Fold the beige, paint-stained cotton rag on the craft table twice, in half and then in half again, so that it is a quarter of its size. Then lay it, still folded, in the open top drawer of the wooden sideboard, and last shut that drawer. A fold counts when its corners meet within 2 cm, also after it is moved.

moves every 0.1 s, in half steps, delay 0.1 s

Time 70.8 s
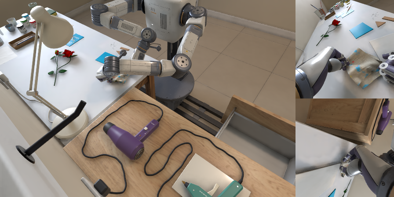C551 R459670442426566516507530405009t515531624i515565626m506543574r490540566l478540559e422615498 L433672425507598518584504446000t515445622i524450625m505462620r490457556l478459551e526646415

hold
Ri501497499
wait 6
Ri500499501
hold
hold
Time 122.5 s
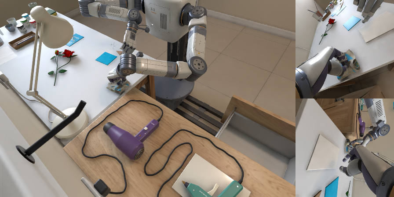C551 R452661463439577481530500405008t515531625i515563626m507543575r490540566l478539560e398615528 L449669415499600501580501440000t516458622i523444624m506445623r490457556l478458551e543647410

L494464505
L496476504t500496499m500502499
L499488501i500503499m500502499
L499496499t500495499
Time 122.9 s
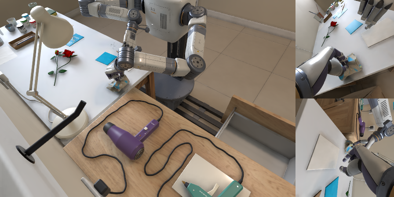C551 R452661463439577481530500405008t515531625i515563626m507543575r490540566l478539560e398615528 L448662416499600501580501440000t516458622i523445624m506446624r490457556l478458551e541644410

hold
Li499503499m500503499
Lt500495498i499504499
hold
L499496501t500494498
L497488503
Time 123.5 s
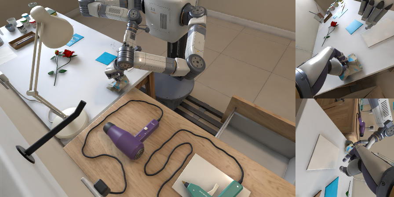C551 R452661463439577481530500405008t515531625i515563626m507543575r490540566l478539560e398615528 L448662415499600501580501440000t516458623i523445625m507446624r490457556l478458551e540644410

L496478504
L494472505m499503499
L491470508e490476498
L490470510e489478500
